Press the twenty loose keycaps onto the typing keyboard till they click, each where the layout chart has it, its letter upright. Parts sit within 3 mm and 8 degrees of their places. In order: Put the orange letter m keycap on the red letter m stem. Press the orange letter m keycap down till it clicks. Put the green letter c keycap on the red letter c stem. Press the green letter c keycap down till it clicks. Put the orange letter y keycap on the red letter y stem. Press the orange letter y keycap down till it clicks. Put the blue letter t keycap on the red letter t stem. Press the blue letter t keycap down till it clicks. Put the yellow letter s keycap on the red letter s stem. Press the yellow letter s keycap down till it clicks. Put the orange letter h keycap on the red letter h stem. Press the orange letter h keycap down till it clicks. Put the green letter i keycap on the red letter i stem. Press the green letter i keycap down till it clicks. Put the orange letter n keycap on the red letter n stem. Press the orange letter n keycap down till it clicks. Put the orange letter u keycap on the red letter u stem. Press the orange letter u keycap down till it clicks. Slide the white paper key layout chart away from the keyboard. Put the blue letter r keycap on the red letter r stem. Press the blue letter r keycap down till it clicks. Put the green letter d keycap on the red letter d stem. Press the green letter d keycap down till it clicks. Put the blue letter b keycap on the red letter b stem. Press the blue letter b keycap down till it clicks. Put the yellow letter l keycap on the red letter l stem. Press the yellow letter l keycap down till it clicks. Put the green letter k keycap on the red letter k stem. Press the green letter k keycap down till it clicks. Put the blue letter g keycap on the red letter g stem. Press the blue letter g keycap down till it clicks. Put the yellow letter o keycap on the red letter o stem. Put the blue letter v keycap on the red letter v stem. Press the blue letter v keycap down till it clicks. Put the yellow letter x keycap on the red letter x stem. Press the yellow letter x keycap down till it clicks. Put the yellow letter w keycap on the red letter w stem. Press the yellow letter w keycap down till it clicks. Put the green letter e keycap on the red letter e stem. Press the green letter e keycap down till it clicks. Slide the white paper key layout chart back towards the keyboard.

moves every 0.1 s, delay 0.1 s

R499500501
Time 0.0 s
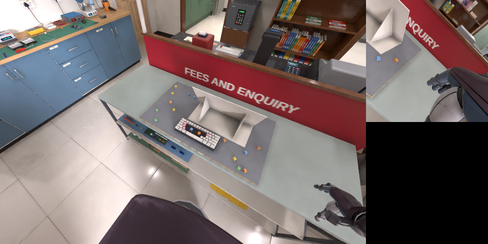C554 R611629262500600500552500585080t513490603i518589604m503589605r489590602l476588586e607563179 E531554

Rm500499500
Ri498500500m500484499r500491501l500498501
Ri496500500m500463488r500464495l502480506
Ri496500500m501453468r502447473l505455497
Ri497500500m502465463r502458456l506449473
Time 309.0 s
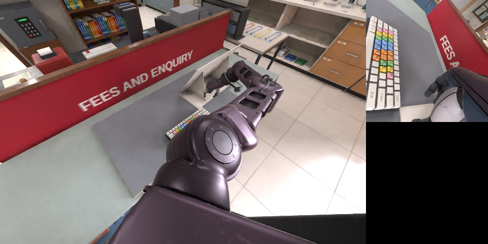C554 R541637390492599513400492497025t512513605i513566606m506537562r492533555l482533550e565576328 E428554

B465446505
B464444505
B463441506
B463441506
B462441506
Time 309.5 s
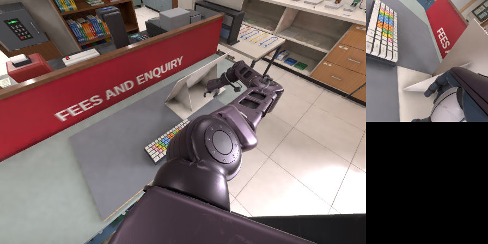C554 R541637390492599513400492498025t512513605i513566606m506537562r492533555l482533550e565576328 E428554

B462441506
B461440506
B462441505
B462441505
B464443505
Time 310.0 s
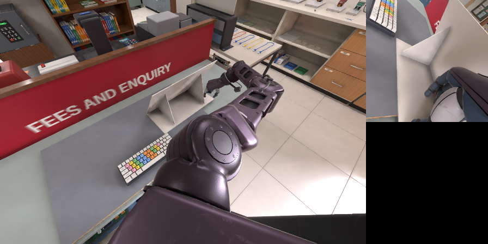C554 R541637390492599513400492498025t512513605i513566606m506537562r492533555l482533550e565576327 E428554

B465445505
B467449505
B468450505
B470453505
B473457504
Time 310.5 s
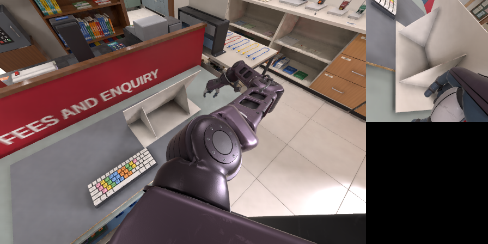C554 R541637390492599513400492497025t512513605i513566606m506537562r492533555l482533550e564576327 E428554

B475462504
B478466503
B481470503
B483473502
B486478502
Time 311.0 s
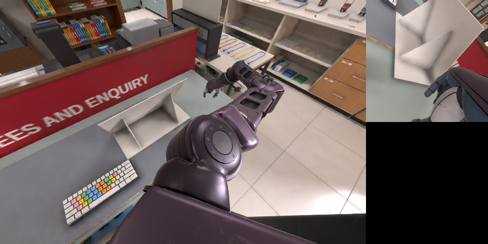C554 R540637390492599513400492497025t512513605i513566606m506537562r492533555l482533550e563576326 E428554

B489483502
B492488501
B495494501
hold
hold
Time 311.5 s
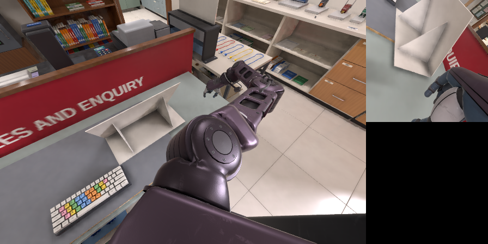C554 R540638390492599513400492497025t512513605i513566606m506537562r492533555l482533550e562576324 E428554

hold
hold
hold
hold
hold
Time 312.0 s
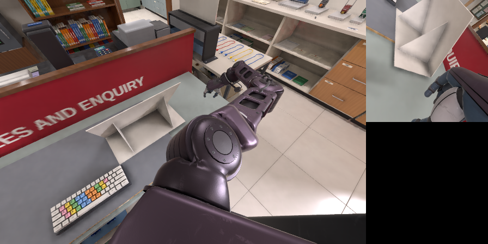C554 R541637390492599513400492497025t512513605i513566606m506537562r492533555l482533550e562576325 E428554

E501500
E512500
E537500
E570500
E602500
E627500
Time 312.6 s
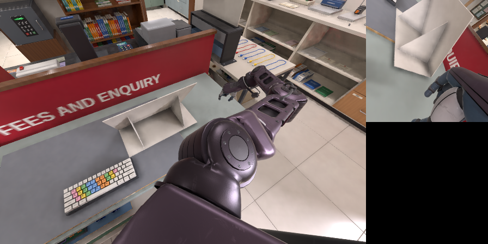C554 R578637376495599515403492522025t512513605i513566606m506537562r492533555l482533550e583576308 E441554

E641500
E641500
E628500
E602500
E568500
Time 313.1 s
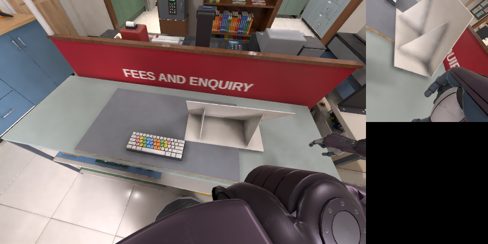C554 R653637293506599514440492580025t512513605i513566606m506537562r492533555l482533550e612576238 E482554

hold
hold
hold
hold
hold
hold
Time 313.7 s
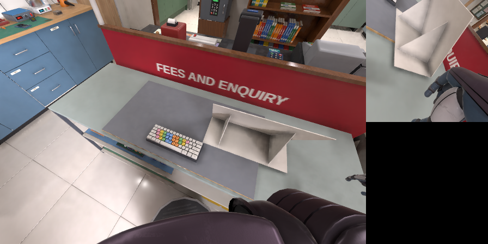C554 R659637274507599514451492587025t512513605i513566606m506537562r492533555l482533550e612576224 E489554

R498498501
R498494501
R496488503500501502500
R490483513502505511500e500503505
R484481523505509520500
R486486528506513525500
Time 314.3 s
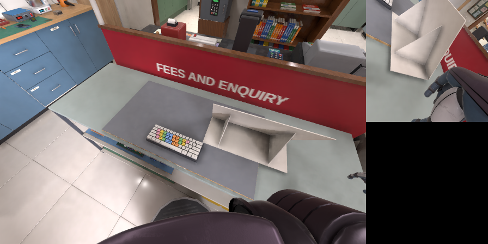C554 R657632278497599516456485589025t512513605i513566606m506537562r492533555l482533550e612576225 E489554

R491493526506515525500
R496495523507515523500e505504527
R498495521507514520500e506497526
R498494522508513519500e502502523
R495495525510514520500e498513518
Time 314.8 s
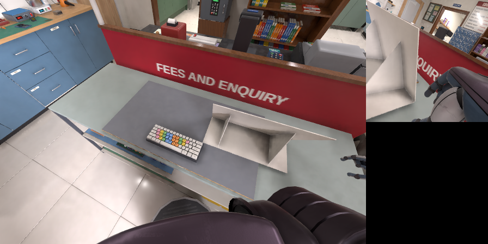C554 R653628291463587533492462592025t512513605i513566606m506537562r492533555l482533550e614579237 E489554

R491495530511514522500e493523511
R486495532512513524500e489530506
R483498530511510524500e487530507
R482501526508506521500e487526510
R484504519504503513500e489520508
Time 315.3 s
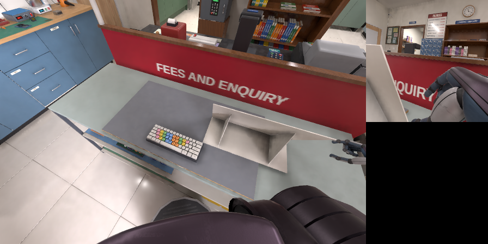C554 R647625307441556558531449580025t512513605i513566606m506537562r492533555l482533550e609592242 E489554

R488505512502501505500
R492503505
R496500501500500500500
hold
hold
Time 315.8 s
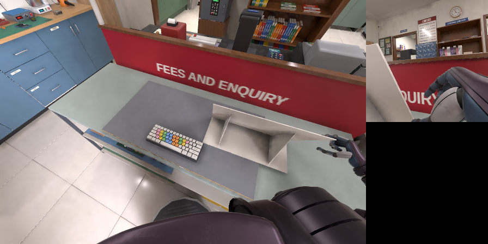C554 R643627312438549561537450578025t512513605i513566606m506537562r492533555l482533550e606596242 E489554

R492501505
R485502509
R482503509
R484502508
R486502507
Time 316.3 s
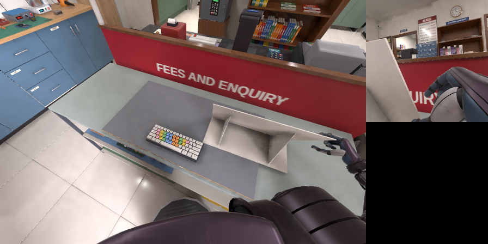C554 R638628315438550561537450578025t512513605i513566606m506537562r492533555l482533550e604600238 E489554

R489502506
R493500504
hold
hold
hold
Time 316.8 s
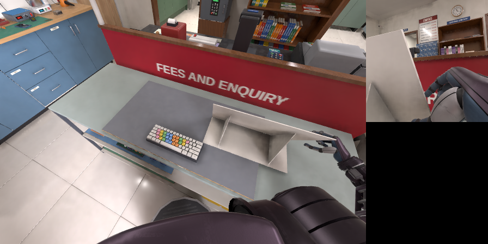C554 R634629317438550561537450578025t512513605i513566606m506537562r492533555l482533550e603601236 E489554

hold
hold
R499500501
R500500501
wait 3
Rt500505500i500494500
hold
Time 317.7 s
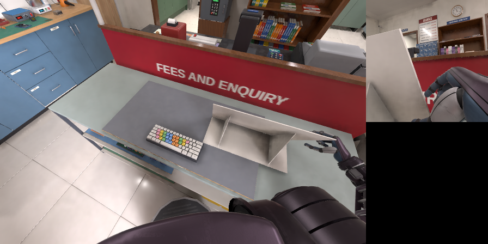C554 R634629317438550561537450578025t512513605i513565606m506537562r492533555l482533550e603601237 E489554

Rt500505500i500494500
Rt500505500i500494500
Rt500505500i500494500
Rt500505500i500494500
Rt500505500i500494500
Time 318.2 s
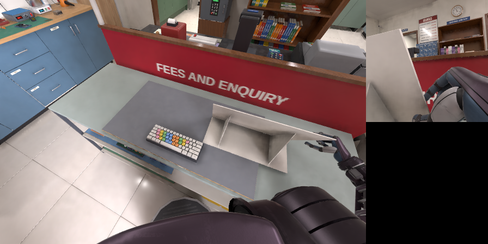C554 R634629317438550561537450578012t513521605i513555606m506537562r492533555l482533550e603601237 E489554

Rt500505500i501494500
Rt500506500i501493500
Rt500506500i501493500
Rt500506499i501493499
Rt500506500
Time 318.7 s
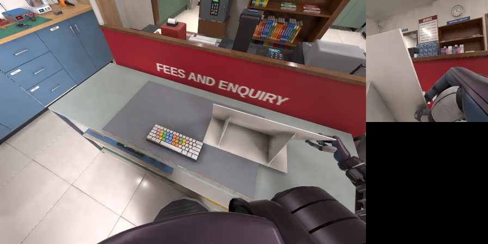C554 R634629317438550561537450578000t513529605i514546606m506537562r492533555l482533550e603601237 E489554

R497499501t500505500
R495499501t501506498i501493498
R491500503t501512495i502486495m500500497r500500498l500500498
R486500506t502517492i503480491e492510497
R481499509i503482491r500500497l500500498e489513496
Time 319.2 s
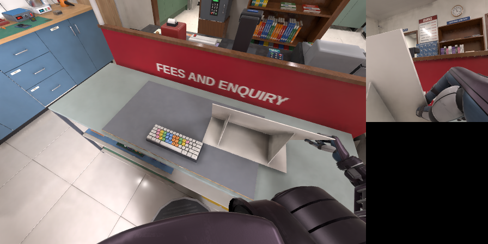C554 R632629318438550561537450578000t512532605i514542605m506537561r492533554l482533549e601603235 E489554

R477500511t503519492i504482491m500500497l500500498
R473500513i503483492r500500498
R469500514m500500497r500500498l501500498
R466500515
R464500516m500500497r500500498l500500498
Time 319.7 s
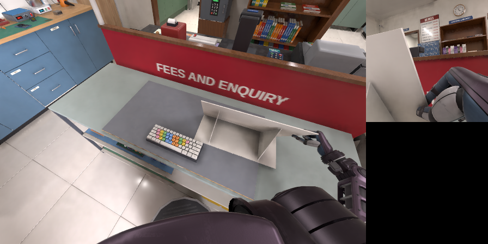C554 R619629325438550561537450578000t512532604i514542605m506537557r492533551l483533546e595609231 E489554

R463500518
R462500518
R461500518m500501498r500501498l500501499e496504499
R461500518e498502501
R463500517e497503503
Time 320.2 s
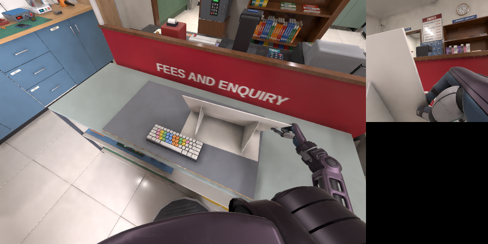C554 R599629334438550561537450578000t512533604i514542605m506537553r492534548l482534544e592611230 E489554

R465500516e497504505
R468500515t503518493i504481491r499501499l500501499e498503506
R472500514e500502507
R475501512e501501507
R479501509e501500506
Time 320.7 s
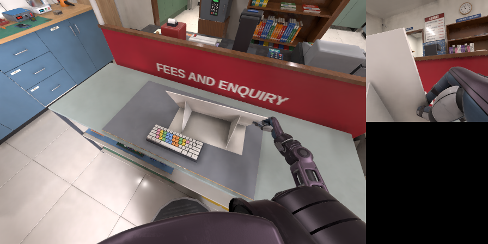C554 R583629342438550561537450578000t512533604i514543605m506538553r491535547l482535543e592613233 E489554

R484500507r500501500e501500505
R490500505e500500504
R494500503e500500502
Re500501501
hold
